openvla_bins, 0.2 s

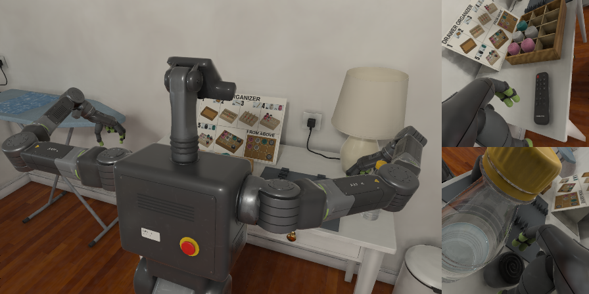R 520 139 1105, 3 88 48, -93 -15 33, 75, tips 15 2 125, 24 91 126, 6 92 126, -10 40 66, -21 39 60. L -454 -24 1261, 4 87 48, -95 18 -24, 61, tips 15 -9 125, 24 -85 126, 6 -85 126, -10 -40 66, -21 -39 60. Camera 738, -4 -88 -48

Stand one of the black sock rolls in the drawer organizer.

128 128 128 128 128 128 192 128 130 128 128 126 128 128 126 128 128 128 128 128 128 128 128 128 128 128 128 128 164 128 128 128 128 128 128 128 128 128 128 128 128 128 128 128
